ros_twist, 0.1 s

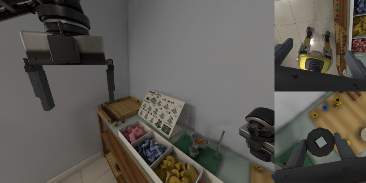R 255 -622 1028, -3 -50 -87, -100 7 0, 57. L 340 32 1315, 0 0 -100, 0 -100 0, 110. Base. Camera 129 -28 1392, 91 -28 -30, -29 -96 0

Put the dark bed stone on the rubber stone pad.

right_twist: {linear: {x: 0.130, y: 0.072, z: 0.174}, angular: {x: 0.01, y: 0.00, z: 0.10}}
right_gripper: {position: 0.047}
left_twist: {linear: {x: 0.000, y: 0.000, z: 0.000}, angular: {x: 0.00, y: 0.00, z: 0.00}}
left_gripper: {position: 0.110}
cmd_vel: {linear: {x: 0.000, y: 0.000}, angular: {z: 0.00}}
